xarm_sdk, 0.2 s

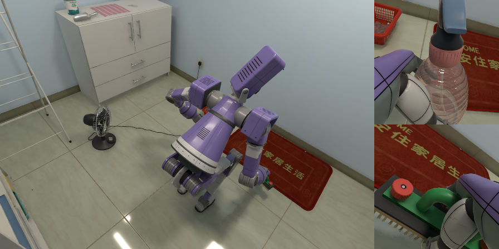R 407 -291 133, 0 0 -100, 99 -15 0, 48, tips 15 14 124, 22 77 125, 4 77 125, -13 77 122. L 421 192 244, 4 -71 -70, -94 -27 22, 81, tips 14 -1 124, 21 -96 125, 4 -97 125, -13 -91 122. Base. Camera -719 -418 1541, 56 45 -70, 68 -72 8
right.set_servo_cartesian([407.3, -291.2, 132.9, 179.8, 0.1, 81.6])
right.set_gripper_position(422)
right.move_thumb(14.7, 14.3, 124.3)
right.move_index(22.2, 76.8, 125.3)
right.move_middle(4.3, 77.1, 124.9)
right.move_ring(-13.1, 77.3, 121.8)
left.set_servo_cartesian([421.3, 191.9, 244.2, 162.5, -42.8, -61.9])
left.set_gripper_position(716)
left.move_thumb(14.4, -0.7, 124.2)
left.move_index(20.9, -96.1, 125.2)
left.move_middle(4.3, -96.9, 125.4)
left.move_ring(-12.6, -90.8, 121.8)
base.move(0.0, 0.0, 0.0)

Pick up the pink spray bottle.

right.set_servo_cartesian([401.2, -291.4, 81.2, 179.8, 0.2, 81.6])
right.set_gripper_position(289)
right.move_thumb(17.5, 57.4, 110.3)
right.move_index(21.3, 51.9, 119.2)
right.move_middle(4.4, 64.3, 122.0)
right.move_ring(-12.5, 70.4, 120.8)
left.set_servo_cartesian([418.0, 164.5, 243.8, 152.4, -44.8, -56.7])
left.set_gripper_position(586)
left.move_thumb(16.2, -46.7, 117.3)
left.move_index(20.0, -68.3, 125.2)
left.move_middle(4.2, -81.7, 124.6)
left.move_ring(-11.5, -85.2, 121.9)
base.move(-0.1, 0.0, 0.0)
